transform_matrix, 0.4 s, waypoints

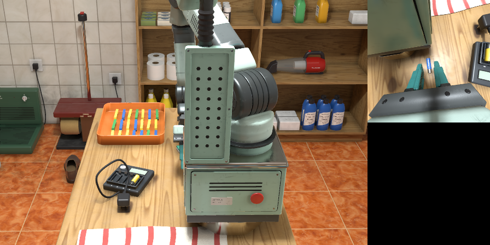R 152 109 69, -57 -1 -82, -2 100 1, 28. Camera -1176 155 914, 89 -2 -46, -2 -100 1
matrix: -0.819 -0.023 -0.574 0.152 -0.022 1.000 -0.009 0.109 0.574 0.005 -0.819 0.069; gripper: 0.028

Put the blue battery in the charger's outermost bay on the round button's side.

matrix: -0.817 0.011 -0.577 0.140 0.010 1.000 0.006 0.105 0.577 -0.001 -0.817 0.020
